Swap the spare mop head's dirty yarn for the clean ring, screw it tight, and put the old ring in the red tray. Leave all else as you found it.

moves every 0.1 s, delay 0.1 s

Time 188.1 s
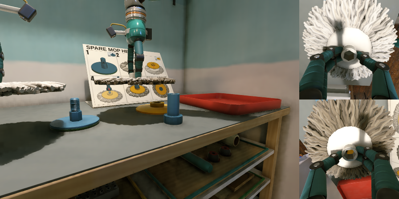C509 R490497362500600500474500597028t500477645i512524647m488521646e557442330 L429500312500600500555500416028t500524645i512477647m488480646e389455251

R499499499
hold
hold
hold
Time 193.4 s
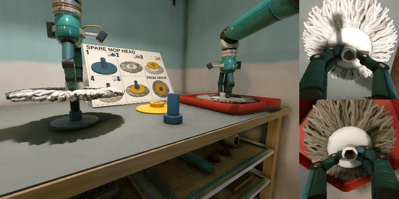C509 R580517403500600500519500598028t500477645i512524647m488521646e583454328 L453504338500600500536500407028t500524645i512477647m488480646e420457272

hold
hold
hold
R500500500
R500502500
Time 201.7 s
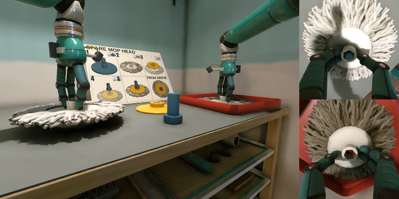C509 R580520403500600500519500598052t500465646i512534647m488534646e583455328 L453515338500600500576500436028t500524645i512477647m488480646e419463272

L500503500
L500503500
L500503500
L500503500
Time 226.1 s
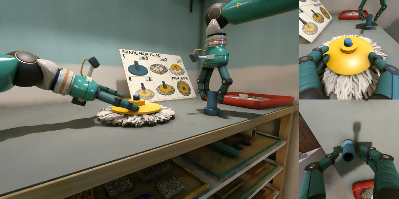C508 R550513364500600500474500596051t500466646i512534647m488534647e605452314 L481517354577537552552509415099t500559646i512442647m488442647e408507255

hold
L500511500
L500512500
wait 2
R500503501t500503499i500498499m500497499
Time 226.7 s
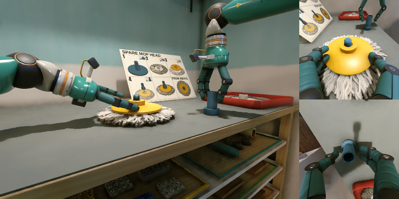C508 R550513364500600500474500596051t500466646i512534647m488534647e605452314 L481517354578536552552509415099t500559645i512442647m488442647e408507255

R500505500t500509499i500494499m500493499 Lt500502500
R500508499t500504499i500497499m500497499
R499509499t500509498i500493499m500493499
R499508500t500497501i500501501m500502501
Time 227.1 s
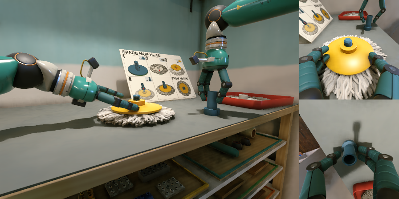C508 R550516364500600500474500596040t500472645i512529646m488529646e605452314 L481517354578536552552509415099t500559646i512442647m488442647e408507255

R500507500t500496501m500502501
R500505500
R500504500
hold
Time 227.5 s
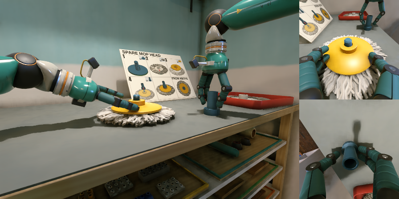C508 R550518364500600500474500596045t500468645i512530647m488530647e605452314 L481517354578536552552509415099t500559646i512442647m488442647e408507255

hold
Rt500504500i500495500m500495500
Rt500505500m500494500
Rt500505500i500494500
Rt500505500i500494500m500494500
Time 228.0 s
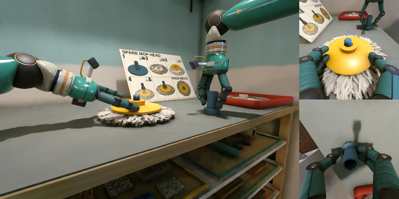C508 R550518363500600500474500596038t500472646i512527647m488526647e605452314 L481517354578536552552509415099t500559646i512442647m488442647e408507255

Rt500505500i500494500m500494500
Rt500505500i500494500m500494500 Lt500502500
Rt500505500i500494500m500494500
Rt500505500i500494500m500494500
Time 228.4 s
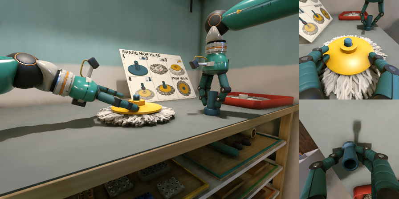C508 R550518363500600500474500596028t500477645i512521647m488521647e605452314 L481517354578536552552509415099t500559646i512442647m488442647e408507255

Rt500501500i500494500m500499500
Rt500506498i500495498m500494498
Rt500517493i500487495m500486495
Rt500528487i500480491m500478491
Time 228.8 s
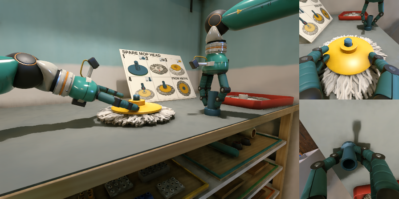C508 R550518363500600500474500596022t500478646i512517647m488518647e605452314 L481517354578536552552509415099t500559646i512442647m488442647e408507255

Rt500530485i500479490m500477490
Ri500478490m500477490
hold
Lt500503500
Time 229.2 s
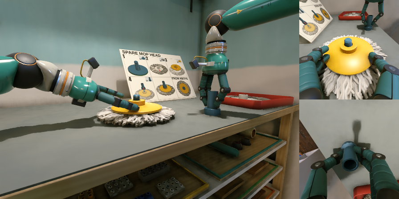C508 R550518363500600500474500596020t500480645i512517647m488518647e605452314 L481517354578536552552509415099t500559646i512442647m488442647e408507255

Rm500476489
hold
Lt500503499
hold
hold
R500501502 Lm500499500
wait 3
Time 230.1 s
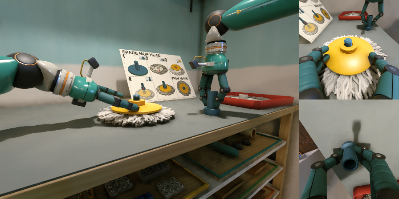C508 R550519364500600500474500596020t500480645i512517646m488518647e605452314 L481517354578536552553509415100t500559645i512442647m488442647e408507255

R500496501 Lt500502500
R501491501500499500500
R500484501
R498479501500498500500
R493478500499497500500
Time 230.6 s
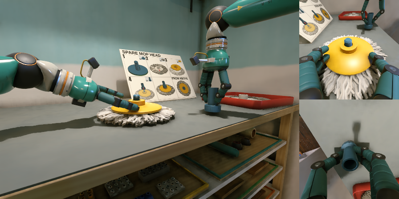C508 R550513364500600500472499596020t500480645i512517646m488518647e605452313 L481517354578536552553509415100t500559645i512442647m488442647e408507255

R487480499499496500500 Lm500499500
R480483499500495500500
R476486499500494500500
R474487499500494500500
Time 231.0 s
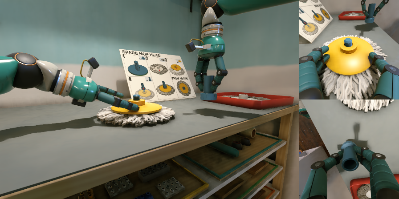C508 R545506363500600500467500594020t500480645i512517646m488518647e602449315 L481517354578536552553509415100t500559645i512442647m488442647e408507255

R474487499500494500500e482491509 Lt500502501
R475487499500494500500
R475489499500494500500
R473491500500494501500 Lt500503500
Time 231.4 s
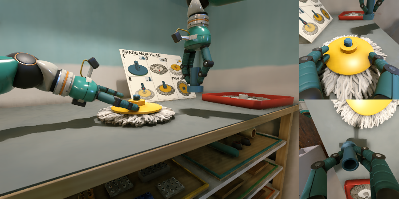C508 R532499362500600500458500591020t500480645i512517646m488518647e592444319 L481517354578536552552509415099t500559646i512442647m488442647e408507255

R472496500500493500500
R472499500500493500500
R471500499500492500500 Lt500503499
R471500499500492500500
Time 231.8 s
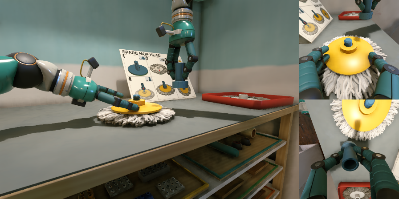C508 R520497362500600500448500586020t500480645i512517646m488518647e582440322 L481517354578536552552509415100t500559646i512442647m488442647e408507255

R471500499500492500500
R471501499500492501500
R471501499500492501500
R472500499500493500500
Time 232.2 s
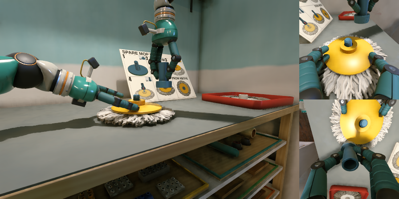C508 R507497361500600500438500579020t500480645i512517646m488518647e571437325 L481517354578536552553509415100t500559646i512442647m488442647e408507255

R471500499500492500500
R471501499500492500500e475501504
R473502499500493500500
R479504500500495501500
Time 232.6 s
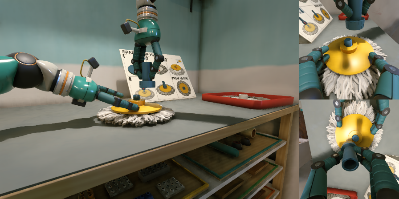C508 R495497360500600500429500571020t500480645i512517646m488518647e560436326 L481517354578536552553509415100t500559646i512442647m488442647e408507255

R486507500500496501500
R494509501
R498509501
R500506501
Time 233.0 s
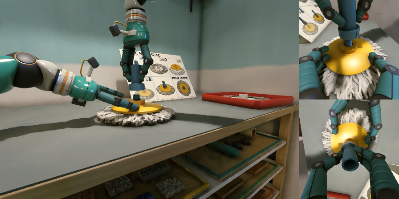C508 R490500360500600500426500567020t500480645i512517646m488518647e557437327 L481517354578536552553509415100t500559646i512442647m488442647e408507255

hold
hold
hold
R500501502
R499502503
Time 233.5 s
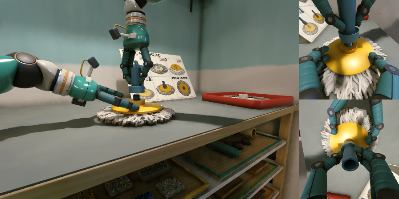C508 R489501360499600500426499567020t500480645i512517646m488518647e557437327 L481517354578536552553509415100t500559646i512442647m488442647e408507255

R499503502
R500503501
R500503501
R500504501
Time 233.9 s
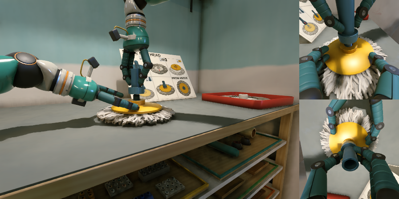C508 R489502360499600500426499567020t500480645i512517646m488518647e556437327 L481517354578536552553509415100t500559646i512442647m488442647e408507255

R500504501
R500503501
R500503501t500527487i500477489
R500503501
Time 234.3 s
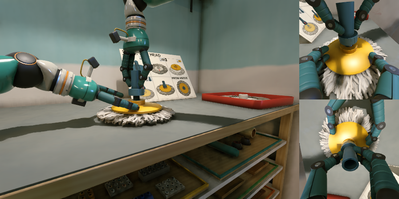C508 R489503360499600500426499567020t500480645i512517646m488518647e556438327 L481517354578536552553509415100t500559646i512442647m488442647e408507255

R500504501
R500504501
R500504501
R500503501
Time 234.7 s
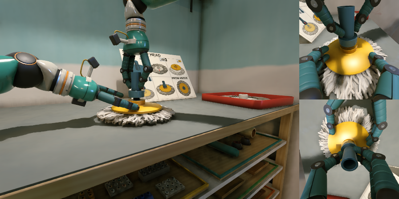C508 R489504360499600500426499567020t500480645i512517646m488517646e556438327 L481517354578536552553509415100t500559646i512442647m488442647e408507255

R500501501
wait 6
R500501501500506499500
R500501501499517499500 Lt500502500
R500502501499528500500
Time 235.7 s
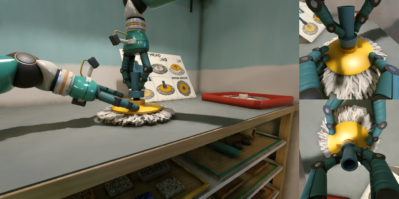C508 R489504360500600500428500570020t500480645i512517646m488517646e556438327 L481517354578536552553509415100t500559646i512442647m488442647e408507256

R500502501500538500500
R500502501500543500500
R500502501500545500500 Lt500502499
R500501501499545500500
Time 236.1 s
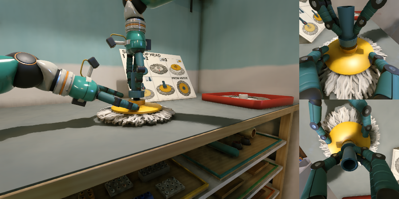C508 R489504360500600500473500596020t500480645i512517646m488517646e555436326 L481517354578536552553509415100t500559646i512442647m488442647e408507256

R500502500499545500500
R500502500500545500500
R500502501500545500500 Lt500502500
R500502501499545500500
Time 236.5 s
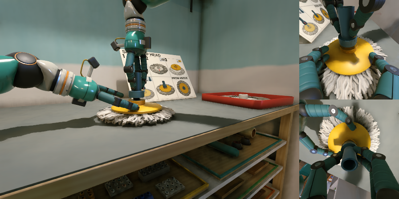C508 R489504360500600500540500592020t500480645i512517646m488517646e554434325 L481517354578536552553509415100t500559645i512442647m488442647e408507255

R500501500499545500500 L500512500
R500502500499545500500
R500502500500545500500
R500502500500545500500 Lt500502501
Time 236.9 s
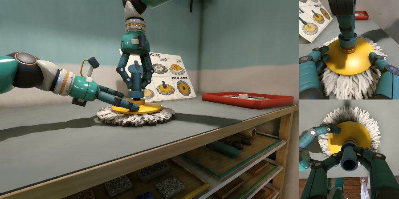C508 R489504360500600500592500539020t500480645i512517646m488517646e554435326 L481517354578536552553509415100t500559645i512442647m488442647e408507255

R500501500500545500500
R500502500499545500500
R500502500499545500500
R500501500500545500500
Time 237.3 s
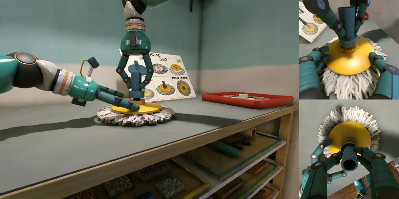C508 R489504360500600500596500472020t500480645i512517646m488517646e554435326 L481517354578536552552509415100t500560646i512442647m488442647e408507256

R500502500500545500500
R500502500500545501500
R500501500500545501500
R499501500500545500500
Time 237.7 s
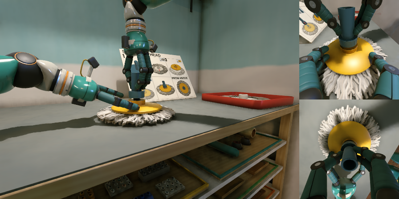C508 R489504360500600500558500418020t500480645i512516646m488517646e554434325 L481517354578536552552509415100t500560646i512442647m488442647e408507256

R499501501499546500500
R499502501500545500500 Lt500501500
R499502500500545500500 Lt500501500
R499501501500545500500 Lt500501499
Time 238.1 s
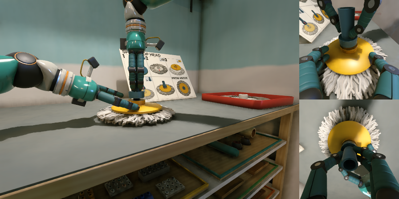C508 R489505360500600500493500400020t500480645i512516646m488517646e554435326 L481517354578536552552509415100t500559646i512442647m488442647e408507256

R499501501500545500500
R499502501500545500500
R500501501500545500500
R500501501500545500500
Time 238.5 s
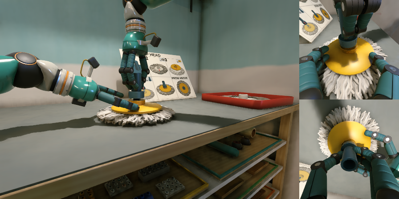C508 R489505360500600500432500427020t500480645i512516646m488517646e554435326 L481517354578536552553509415100t500559645i512442647m488441646e408507256

R499502501500545500500
R499502501500544500500
R500502501500538500500 Lm500501500
R500501501500530500500
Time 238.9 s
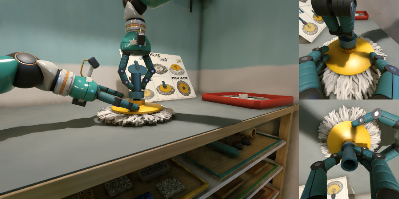C508 R489505360500600500401500484020t500480645i512516646m488517646e554435326 L481517354578536552553509415100t500559645i512442647m488441646e408507256

R500501501500518500500
Lt500500501
hold
hold
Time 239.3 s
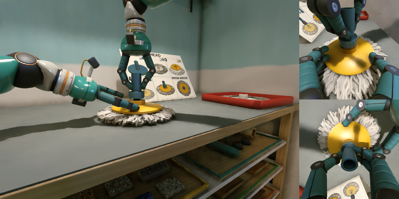C508 R489505360500600500400500505020t500480645i512516646m488517646e555434325 L481517354578536552553509415100t500560645i512442647m488442646e408507256

Rt500518493i500487495m500486495e504511505
Rt500503499i500498499m500497499
Rt500499500i500501500m500501500
R499502501t500497500i500502500m500502500
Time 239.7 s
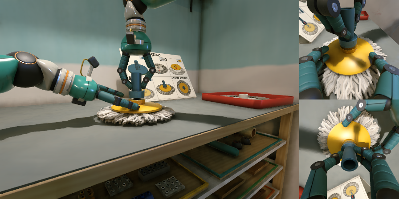C508 R489504360500600500400500505022t500479645i512518646m488518647e556437327 L481517354578536552552509415100t500559646i512442647m488442646e408507256

Rt500497500i500503500m500503500
Rt500494500i500508500m500508500
R500501501t500491500i500511500m500510500 Lm500501501
Rt500494500i500508500m500508500
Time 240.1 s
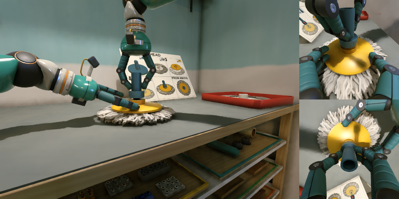C508 R489505360500600500400500505029t500475645i512521646m488521647e555437327 L481517354578536552552509415100t500559646i512442647m488442646e408507256

Rt500498500
hold
R500500501500498500500
R500501501500490500500 Lm500502500
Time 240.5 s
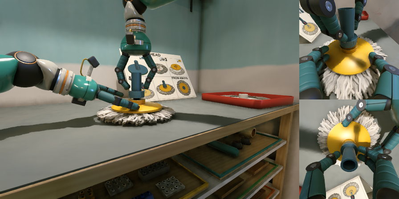C508 R489505360500600500400500505042t500470645i512529646m488529647e555437327 L481517354578536552553509415100t500559646i512442647m488442647e408507256

R500501501500478500500
R500501501499463500500
R500501501499452500500
R500501501500447500500e503506503 Lt500499500
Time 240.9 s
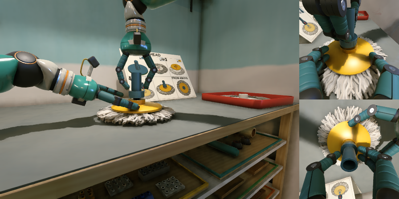C508 R489504360500600500407500464042t500470645i512529646m488529647e556437327 L481517354578536552553509415100t500560646i512442647m488442647e408507256

R501500501500446500500
R501501501500446500500
R500501501500446500500e502506502 Lt500499500
R499501501500447500500 L500513500
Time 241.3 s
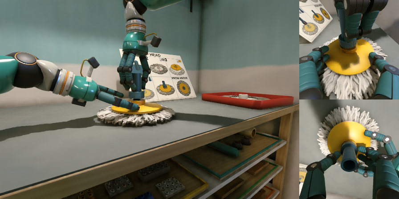C508 R490505360500600500462500407042t500470645i512529646m488529647e557440328 L481517354578536552553509415100t500559645i512442647m488442646e408507256

R500501501500447500500
R500500501500446500500e502505502 Lt500499500
R500501501500446500500
R500501502500446500500
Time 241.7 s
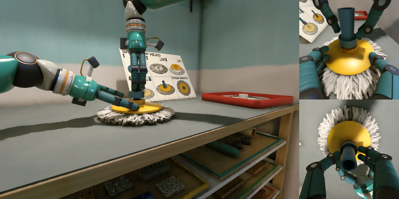C508 R490504360500600500541500409042t500470645i512529646m488529647e557442329 L481517354578536552553509415100t500559645i512442647m488442646e408507256

R500501501500446500500e501504502
R500501501500447500500
R499501501500447500500
R499501501500446500500e501505501
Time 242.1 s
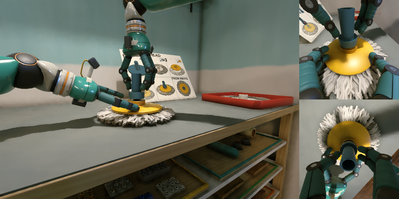C508 R490505360500600500594500466042t500470645i512529646m488529647e557443329 L481517354578536552553509415100t500559645i512442647m488442646e408507255

R500500501500446500500 Lm500503501
R501501501500446500500
R499500501500446500500e501504502 Lt500499501
R500501501499446500500 L500512500
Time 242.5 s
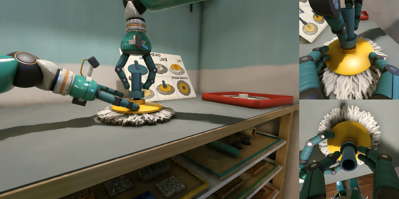C508 R490504360500600501589500545042t500470645i512529646m488529647e558445330 L481517354578536552553509415100t500559645i512442647m488442647e408507256

R500502502499447500500
R500502501500447500500e501505501 L500513500
R500501501500446500500
R500500501500446500500
